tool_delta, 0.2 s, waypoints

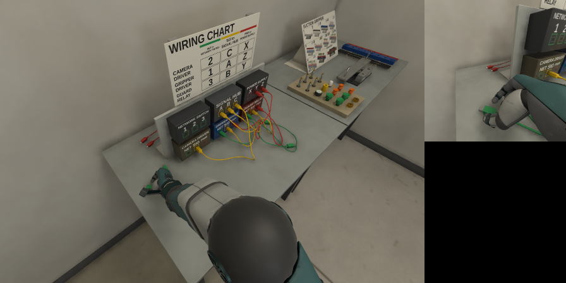R -228 669 369, -66 75 5, 8 0 100, 16, tips 15 25 125, 15 69 125, 6 43 74. Base. Head 53 49. Camera 698, 0 75 66, 100 0 0

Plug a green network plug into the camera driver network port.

R498501504499503501499t501500500i500500500m500500500 B500500500
